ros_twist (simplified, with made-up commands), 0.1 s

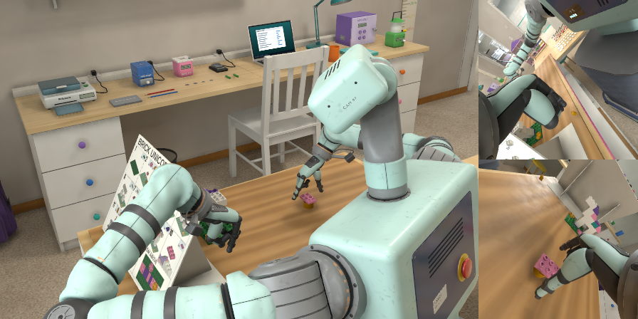R 496 -395 55, 1 2 -100, 36 93 2, 59, tips 13 -9 104, 13 88 104, 5 36 63. L 349 98 212, -1 -3 -100, 26 97 -3, 0, tips 18 -37 67, 15 -40 105, 5 -37 63. Base. Camera -204 643 797, 61 -65 -45, -74 -67 -4

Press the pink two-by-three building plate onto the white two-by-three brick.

right_twist: {linear: {x: 0.001, y: 0.001, z: -0.025}, angular: {x: -0.09, y: -0.01, z: 0.09}}
right_gripper: {position: 0.043}
right_thumb: {thumb_x: 0.007, thumb_y: 0.009, thumb_z: 0.002}
right_index: {index_x: 0.000, index_y: -0.044, index_z: 0.001}
right_middle: {middle_x: 0.000, middle_y: 0.000, middle_z: 0.000}
left_twist: {linear: {x: 0.000, y: 0.000, z: 0.000}, angular: {x: 0.00, y: 0.00, z: 0.00}}
left_gripper: {position: 0.000}
left_thumb: {thumb_x: 0.000, thumb_y: 0.000, thumb_z: 0.000}
left_index: {index_x: 0.000, index_y: 0.000, index_z: 0.000}
left_middle: {middle_x: 0.000, middle_y: 0.000, middle_z: 0.000}
cmd_vel: {linear: {x: 0.000, y: 0.000}, angular: {z: 0.00}}
